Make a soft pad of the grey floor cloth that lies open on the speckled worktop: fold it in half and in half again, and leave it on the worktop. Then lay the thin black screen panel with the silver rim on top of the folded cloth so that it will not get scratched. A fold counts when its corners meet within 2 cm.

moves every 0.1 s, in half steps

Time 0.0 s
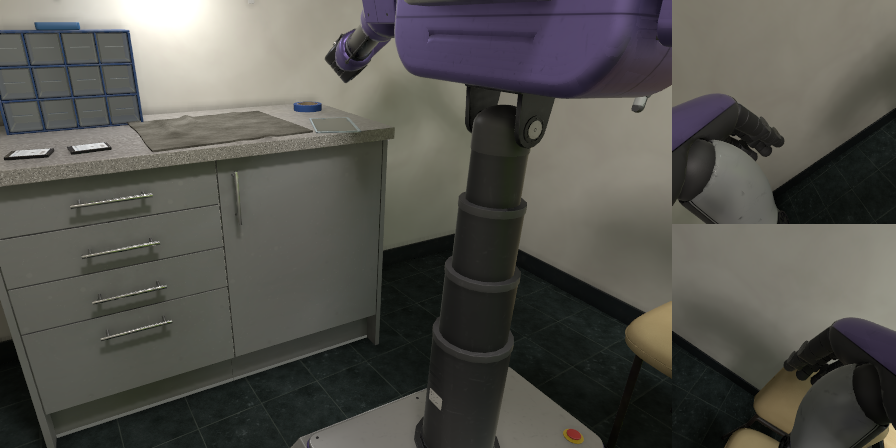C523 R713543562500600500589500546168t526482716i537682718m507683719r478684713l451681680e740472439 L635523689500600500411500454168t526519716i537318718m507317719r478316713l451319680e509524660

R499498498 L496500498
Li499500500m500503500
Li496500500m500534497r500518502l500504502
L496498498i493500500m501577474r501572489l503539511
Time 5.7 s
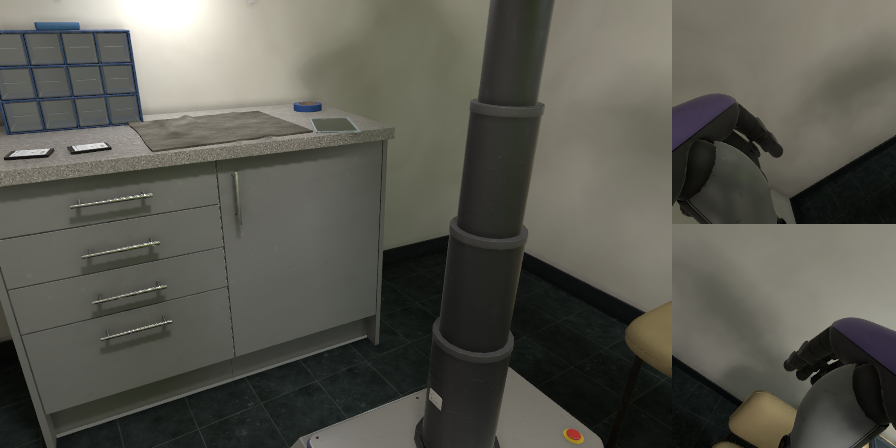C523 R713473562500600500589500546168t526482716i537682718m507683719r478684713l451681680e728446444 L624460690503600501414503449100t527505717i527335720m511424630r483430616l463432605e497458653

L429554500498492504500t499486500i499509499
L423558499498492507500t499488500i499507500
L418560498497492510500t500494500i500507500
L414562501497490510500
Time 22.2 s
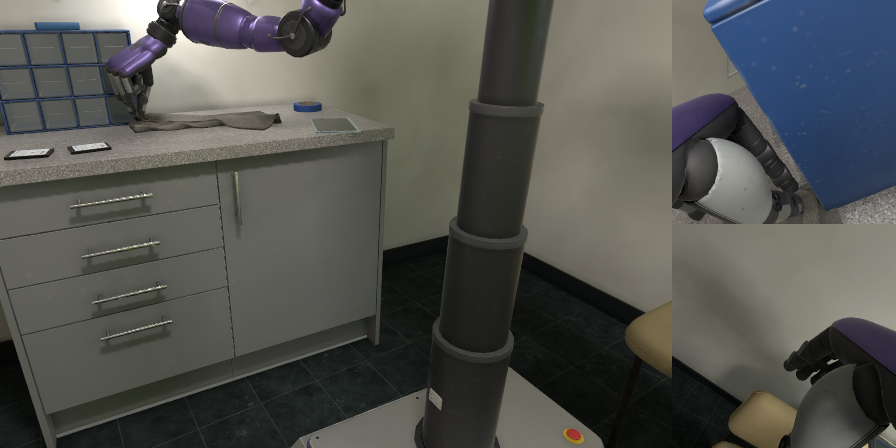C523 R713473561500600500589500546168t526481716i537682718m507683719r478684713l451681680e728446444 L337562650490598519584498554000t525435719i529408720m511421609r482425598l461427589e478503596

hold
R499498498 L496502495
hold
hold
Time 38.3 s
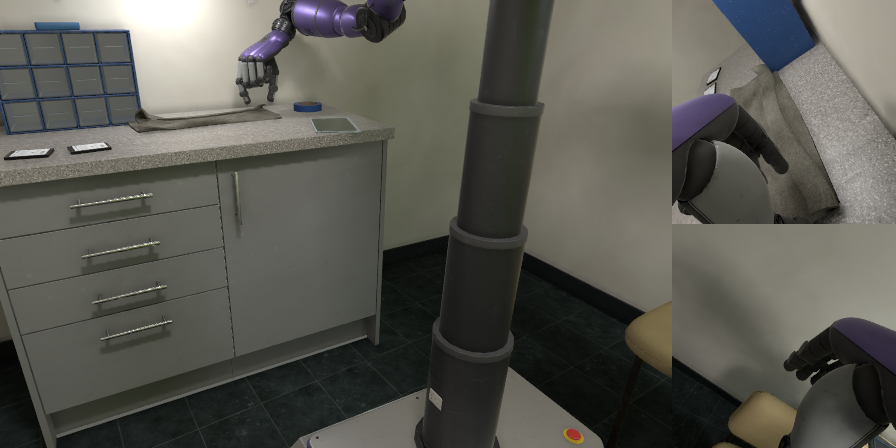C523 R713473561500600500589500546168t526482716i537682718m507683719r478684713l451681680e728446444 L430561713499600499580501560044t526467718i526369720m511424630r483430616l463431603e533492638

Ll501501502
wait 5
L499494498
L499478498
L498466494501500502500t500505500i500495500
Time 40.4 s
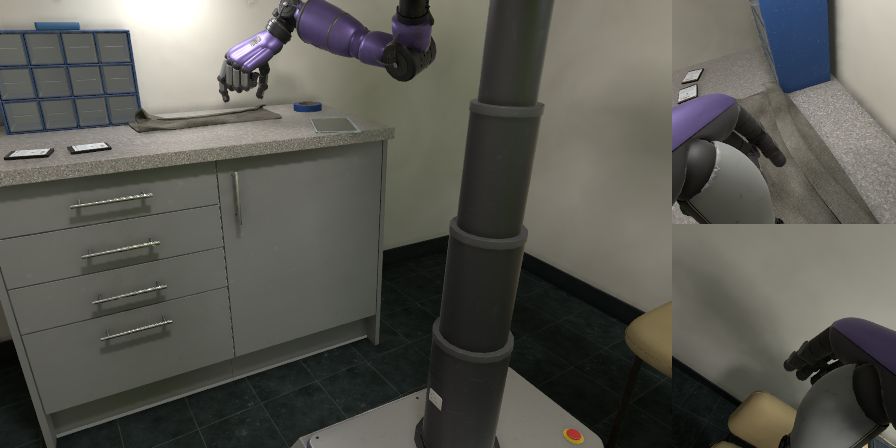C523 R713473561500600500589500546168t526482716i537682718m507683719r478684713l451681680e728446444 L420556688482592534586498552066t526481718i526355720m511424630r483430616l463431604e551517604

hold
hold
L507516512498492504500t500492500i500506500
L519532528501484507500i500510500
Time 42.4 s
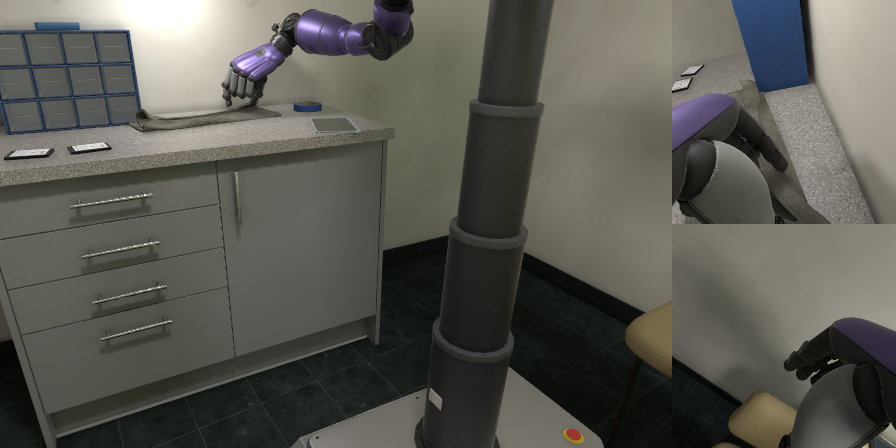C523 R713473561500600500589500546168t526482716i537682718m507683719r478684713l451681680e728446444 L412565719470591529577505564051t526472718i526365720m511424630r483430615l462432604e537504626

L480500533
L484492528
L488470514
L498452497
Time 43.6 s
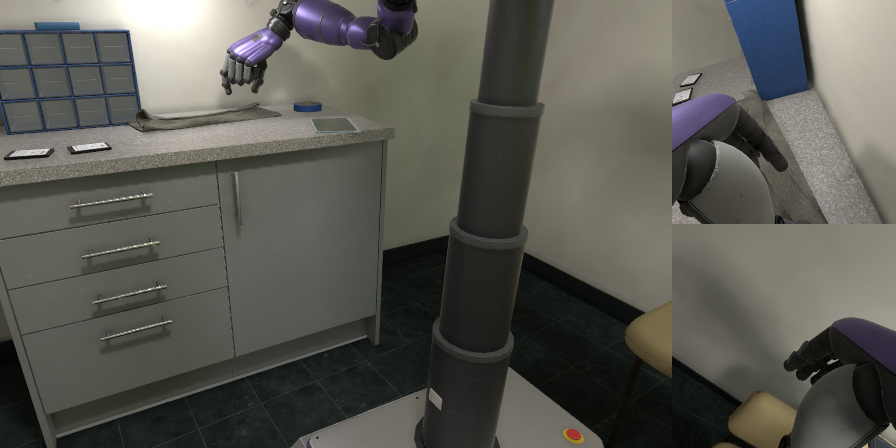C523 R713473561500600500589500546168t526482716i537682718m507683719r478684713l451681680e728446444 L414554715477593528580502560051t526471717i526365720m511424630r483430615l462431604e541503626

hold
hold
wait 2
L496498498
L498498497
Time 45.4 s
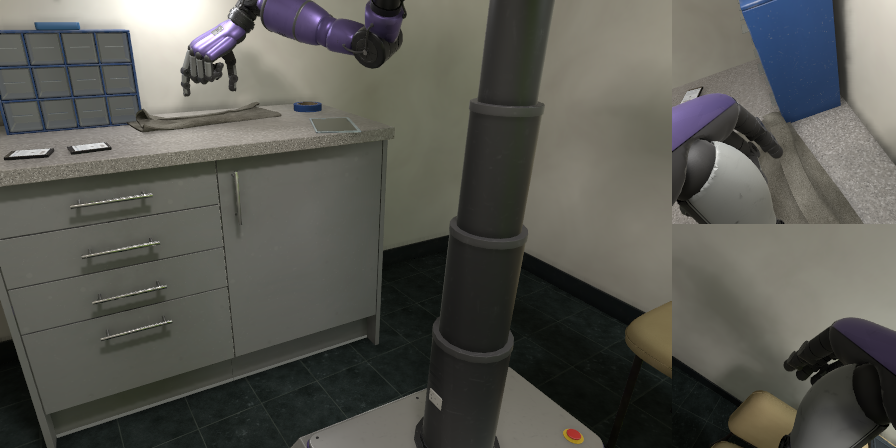C523 R713473561500600500589500546168t526482716i537682718m507683719r478684713l451681680e728446444 L390549681486595528584497554095t526501717i526336720m511424630r483430615l462431604e528509617

L434504422496500498500e472512476
L434508425496500498500e468512475
L435510429494500499500
L440510435494500499500
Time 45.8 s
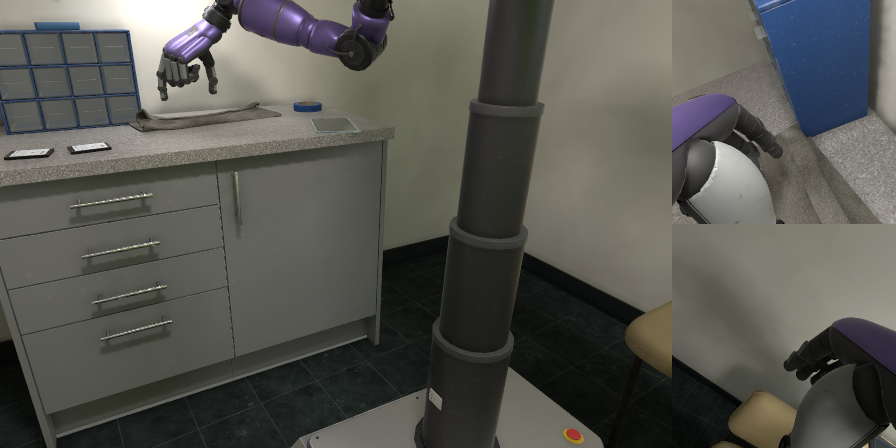C523 R713473561500600500589500546168t526482716i537682718m507683719r478684713l451681680e728446444 L376551665490596527585494552095t526501717i526336720m511424630r483430615l462431604e517511612

L452508448
L465506461496498501500
L483504478
L495502494
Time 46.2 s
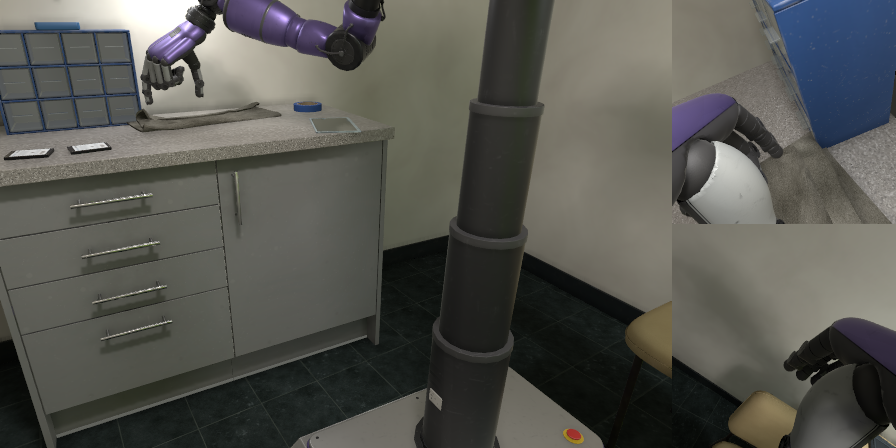C523 R713473561500600500589500546168t526482716i537682718m507683719r478684713l451681680e728446444 L369552656492596525585493551095t526501717i526336720m511424630r483430615l462431604e510511609

hold
hold
hold
hold
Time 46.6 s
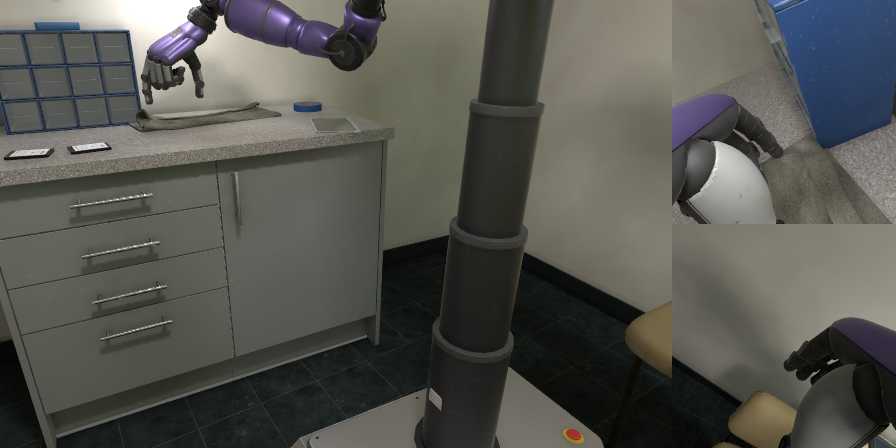C523 R713473561500600500589500546168t526482716i537682718m507683719r478684713l451681680e728446444 L369552656491597524585495552095t526501717i526336720m511424630r483430615l462431604e511511609

hold
L497502500
hold
hold
hold
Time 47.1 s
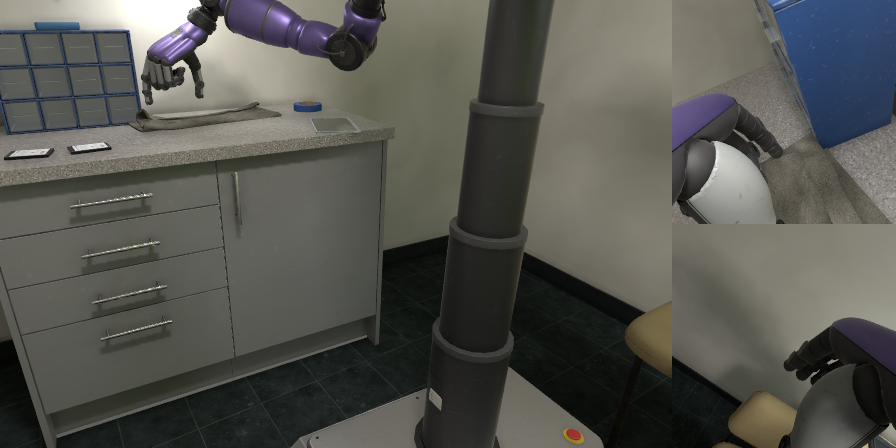C523 R713473561500600500589500546168t526482716i537682718m507683719r478684713l451681680e728446444 L369552656491597524585495552095t526501717i526336720m511424630r483430615l462431604e511511609

L494522502
L491546505502500499500
L489558509
L486552511501498502500
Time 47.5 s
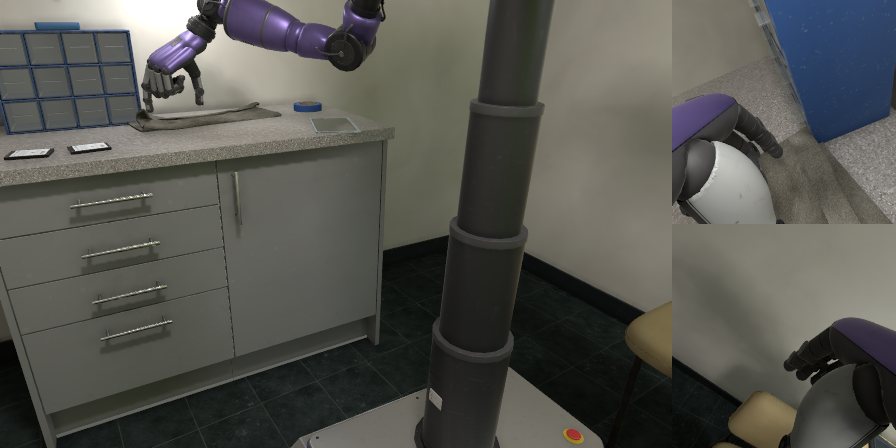C523 R713473561500600500589500546168t526482716i537682718m507683719r478684713l451681680e728446444 L367560658492597525585494552095t526501717i526336720m511424630r483430615l462431604e510511608

L485532519
L484512528
L483502533
L481500535
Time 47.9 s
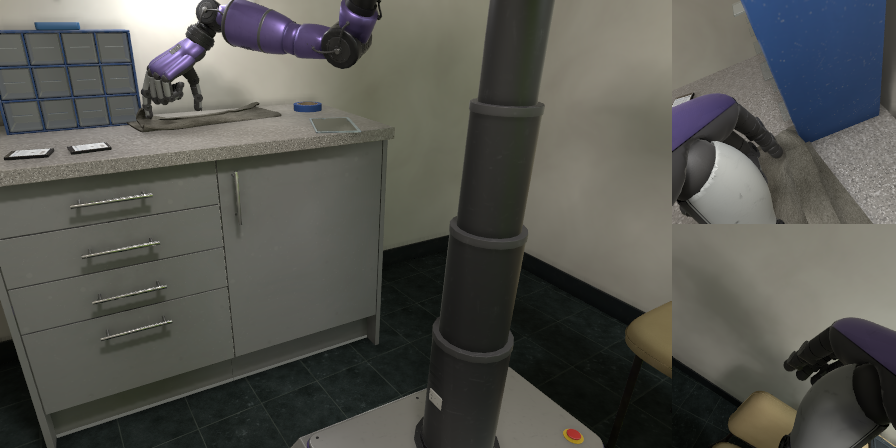C523 R713473561500600500589500546168t526482716i537682718m507683719r478684713l451681680e728446444 L364564664491596525585494553095t526501717i526336720m511424630r483430615l462431604e506509610

L484498535
L487494535
L490494536
L488494537
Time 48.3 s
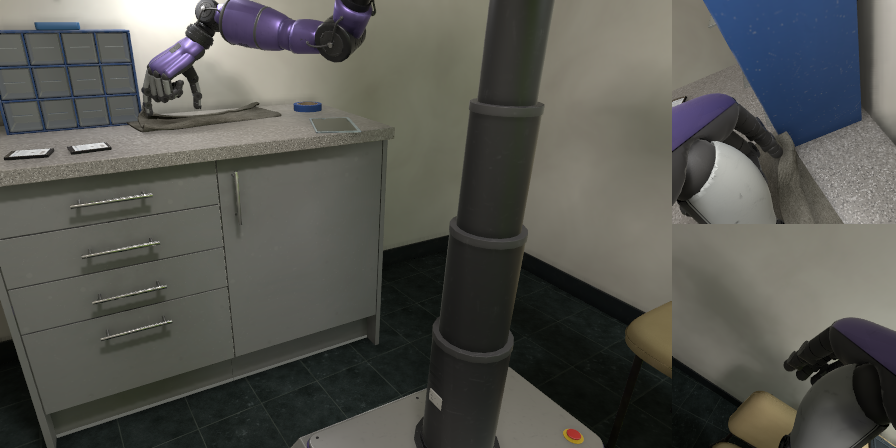C523 R713473561500600500589500546168t526482716i537682718m507683719r478684713l451681680e728446444 L362563672491597524585495553095t526501717i526336720m511424630r483430615l462431604e502505614

L487494535
L487498535
L485500537
L484504535
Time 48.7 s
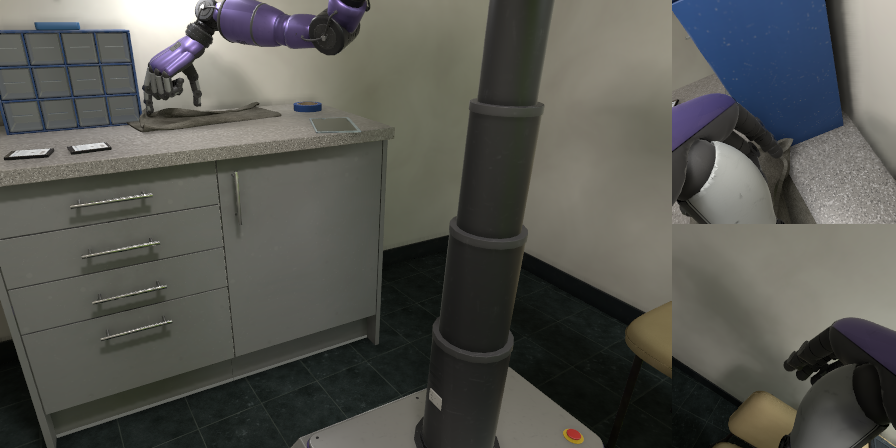C523 R713473561500600500589500546168t526482716i537682718m507683719r478684713l451681680e728446444 L359563680491597524584495553095t526501717i526336720m511424630r483430615l462431604e498500618

L484504535
L487502533
L495482526
L503462518
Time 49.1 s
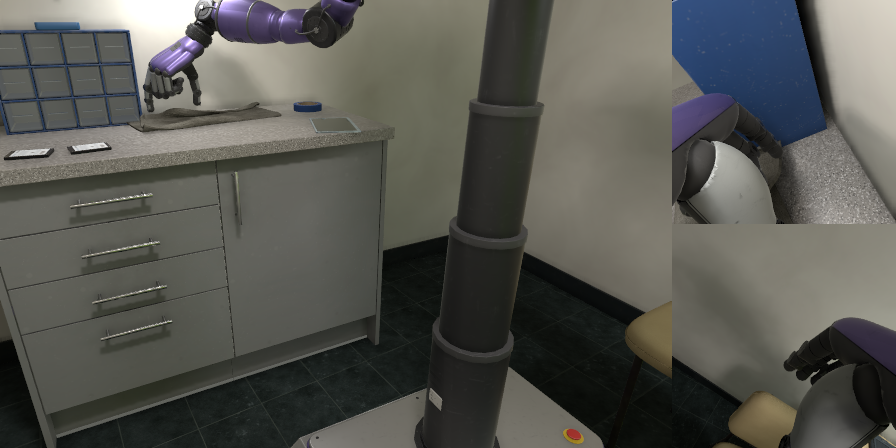C523 R713473562500600500589500546168t526482716i537682718m507683719r478684713l451681680e728446444 L357562688491597524584495553095t526501717i526336720m511424630r483430615l462431604e494496622

L511452507
L518452497
L527456479
L535460463
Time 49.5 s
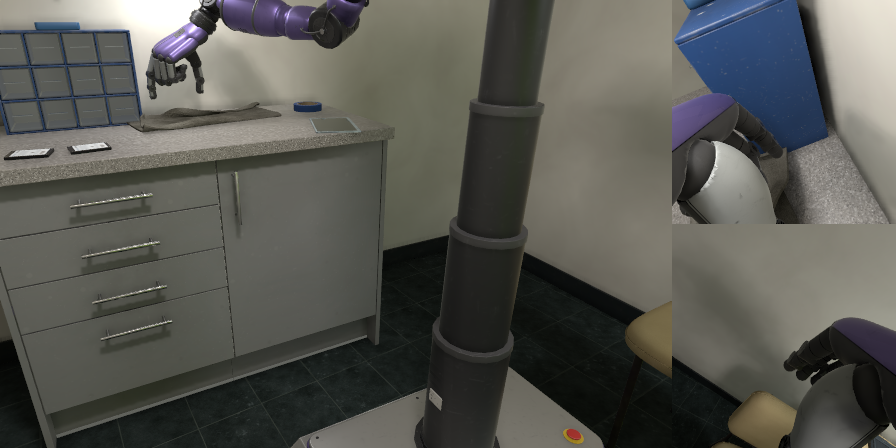C523 R713473561500600500589500546168t526482716i537682718m507683719r478684713l451681680e728446444 L361551687489596525585496553095t526501717i526336720m511424630r483430615l462431604e499497623

L535466460
L528472468
L514488482
hold
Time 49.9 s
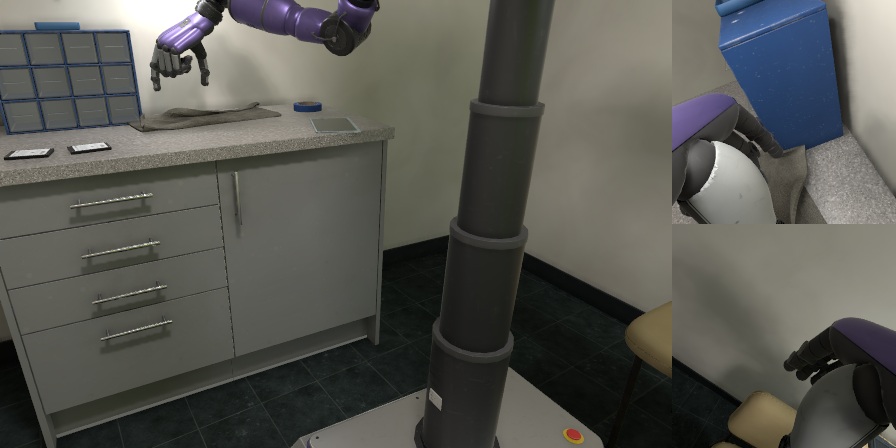C523 R713473561500600500589500546168t526482716i537682718m507683719r478684713l451681680e728446444 L368545681489596526585496553095t526501717i526336720m511424630r483430615l462431604e506501621

hold
hold
hold
L499498496
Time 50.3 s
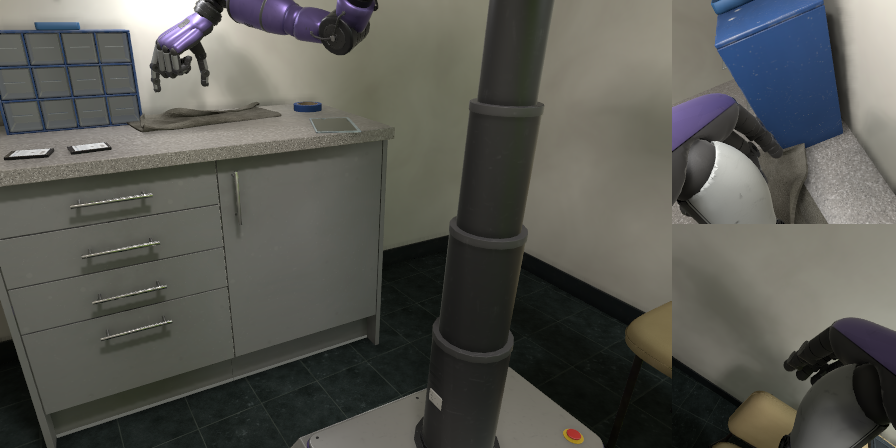C523 R713473561500600500589500546168t526482716i537682718m507683719r478684713l451681680e728446444 L368545681490596525585495553095t526501717i526336720m511424630r483430615l462431604e505501622

L508502494499506498500t500490500i500507500
L524510489499516498500t500487500i500511500
L542514480498524497500t500487500i500511500
L556516474499530496500t500488500i500511500e557548456
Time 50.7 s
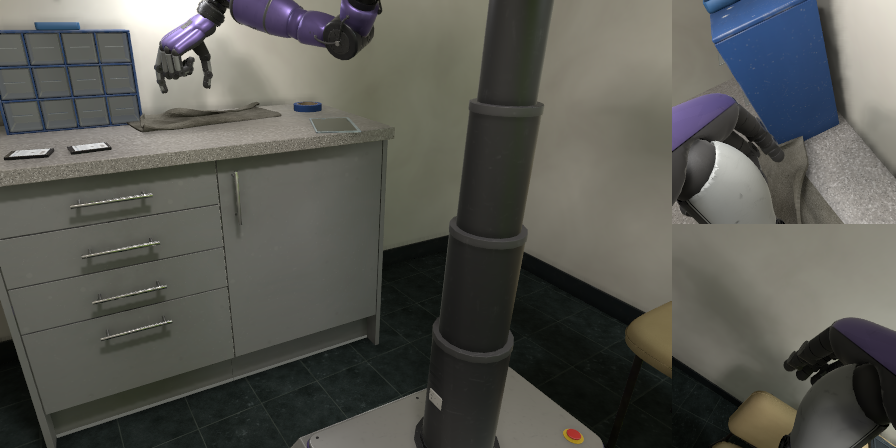C523 R713473562500600500589500546168t526482716i537682718m507683719r478684713l451681680e728446444 L374547679494597524590495544078t526489717i526346720m511424630r483430615l462431604e510505618

L560516473499534496500t500490500i500511500
L560520473499536493500t500498500i500502500m500500499
L555526480499530493500t501487500i501513500m500500496r500499496l501500497
L547534489499520493500t500499500i500502500m500499500r499500500l501500500
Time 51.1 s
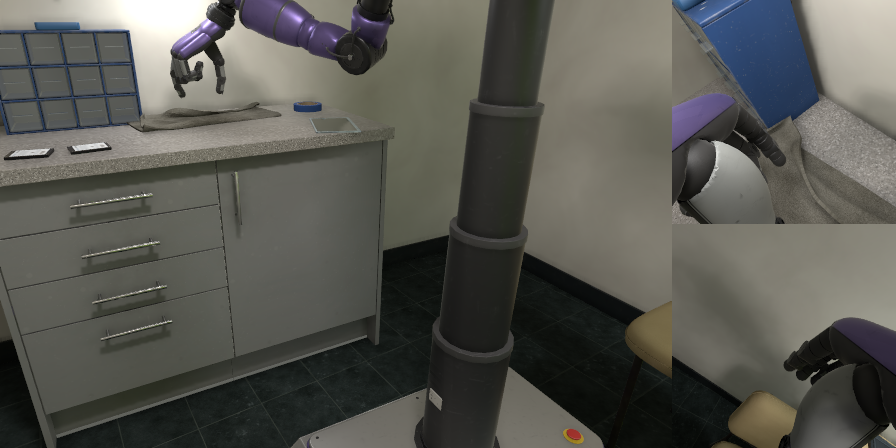C523 R713473561500600500589500546168t526482716i537682718m507683719r478684713l451681680e728446444 L388551674502597523598493520064t527480718i527355720m511424629r483429615l463431604e519514607

L537542499501510494500t500487499i501515499m500500497r500500498l501500498
L529548505499504496500t499504500i499497500m500500502r500500502l500500502
L521548514500502500500
L511542524499502506500
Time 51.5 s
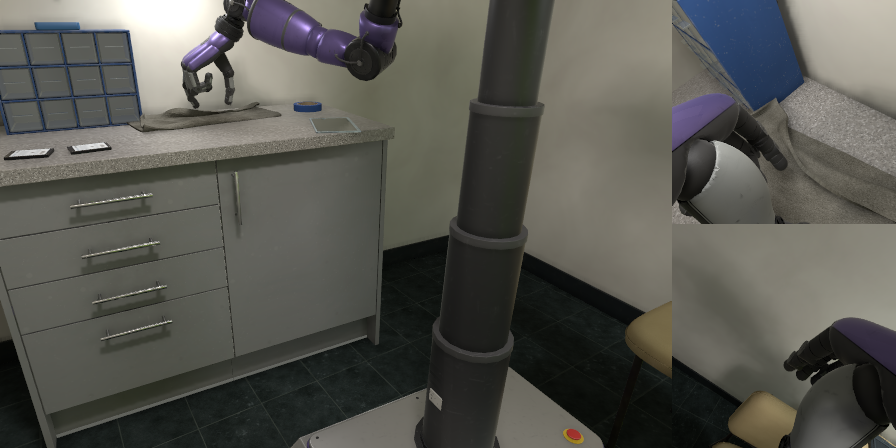C523 R713473561500600500589500546168t526482716i537682718m507683719r478684713l451681680e728446444 L395560675504597523599492515059t526477718i526360720m511424629r483429615l463432604e525517603

L500532533500500513500
L490520536501500517500
L484514538503502518500
L478510540505500516500
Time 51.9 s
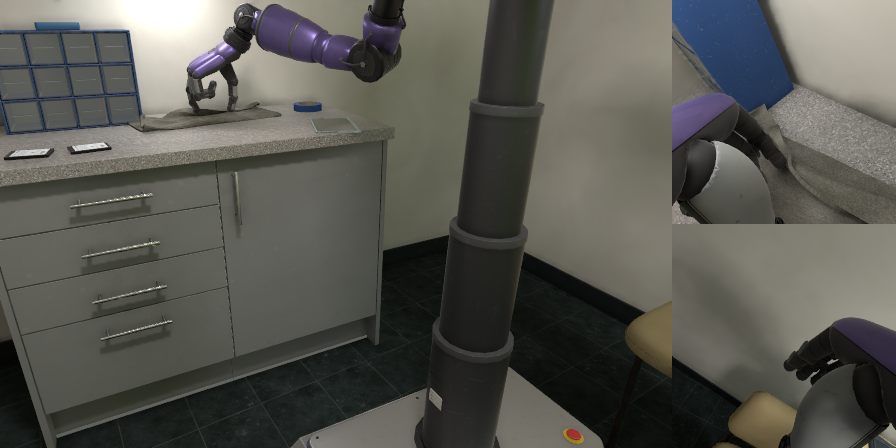C523 R713473561500600500589500546168t526482716i537682718m507683719r478684713l451681680e728446444 L393566683494597522599503514062t526479718i526358720m511424630r483429615l463431604e527518602

L475506540504500515500
L475502542503500510500
L472502542
L470500543502500503500
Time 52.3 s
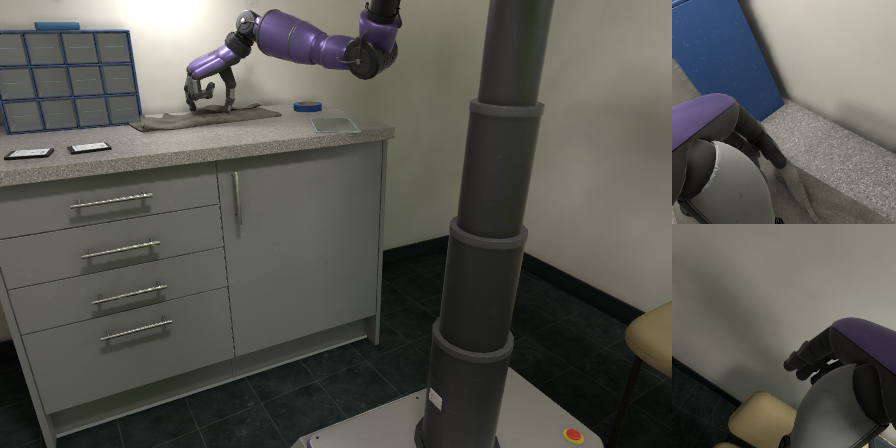C523 R713473561500600500589500546168t526482716i537682718m507683719r478684713l451681680e728446444 L387567692488596523599509514062t526479718i526358720m511424630r483429615l463431604e523516605

L469498542
L469498544
L469498544
L470496543
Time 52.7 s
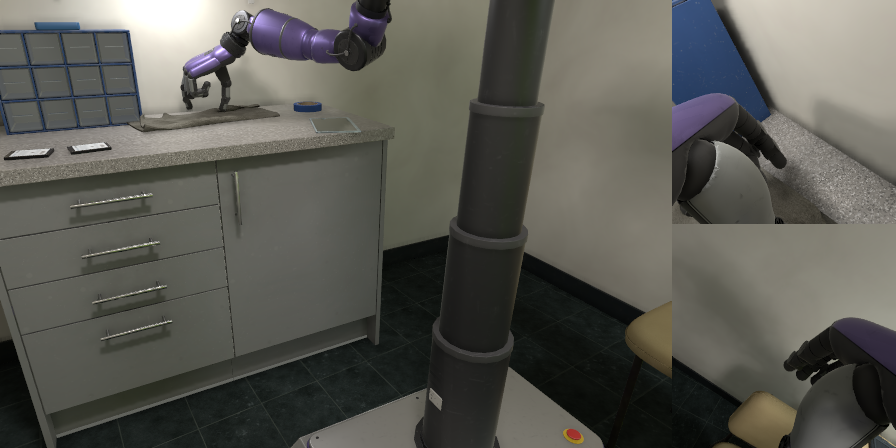C523 R713473561500600500589500546168t526482716i537682718m507683719r478684713l451681680e728446444 L381567703488596523599509514062t526479718i526358720m511424630r483429615l463431604e516511612

L474482535
L483460521t501500500
L492444499
L498440478500504503500e519510492
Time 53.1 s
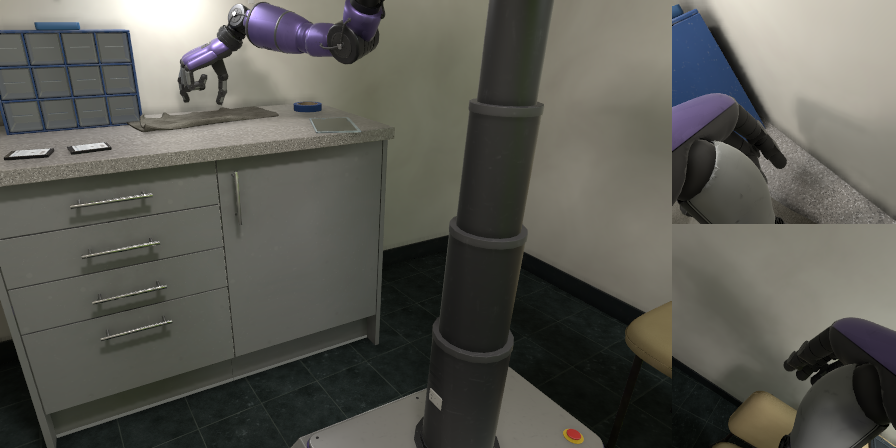C523 R713473562500600500589500546168t526482716i537682718m507683719r478684713l451681680e728446444 L378560708487596524598510514062t527479718i526358720m511424630r483429615l463431604e512507616

L504452454494510499500e520522474
L510466429492516499500
L513474412490518497500
L515476408489518496500
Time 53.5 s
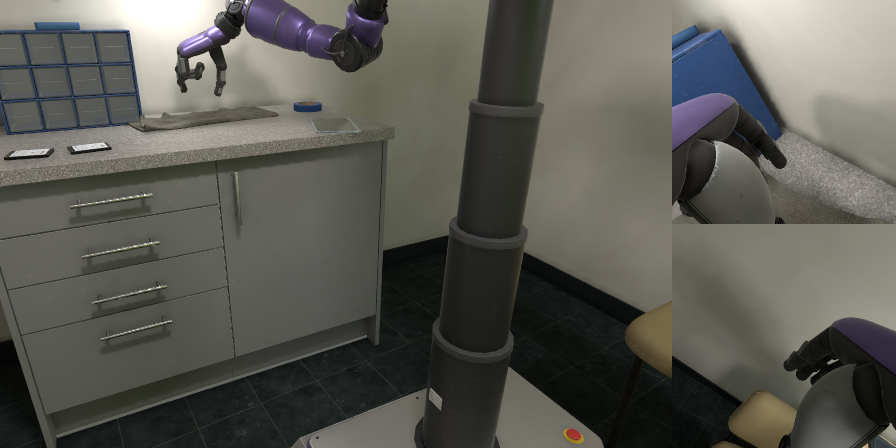C523 R713473562500600500589500546168t526482716i537682718m507683719r478684713l451681680e728446444 L381551694488597519599512504062t527479718i526358720m511424630r483429615l463431604e514513607

L513480409489520496500
L510490409486522495500
L509500417488520494500
L505502435492516496500
